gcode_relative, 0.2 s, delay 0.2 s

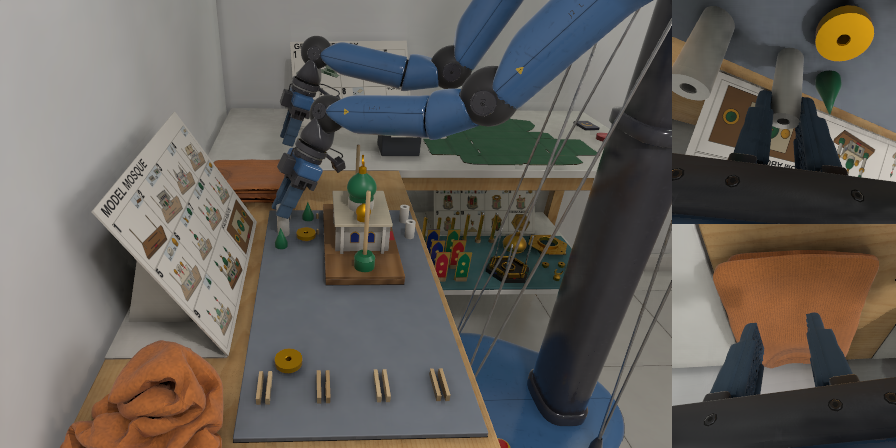R 624 -296 129, 34 6 -94, -17 98 0, 40. L 625 -16 73, 44 16 -88, -34 94 0, 23. Base. Camera 556 904 574, -4 -86 -51, -100 4 2

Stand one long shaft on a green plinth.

T2 G91 G1 X-10.1 Y8.8 Z30.8 A-0.7 B2.1 C-1.0 S0.0
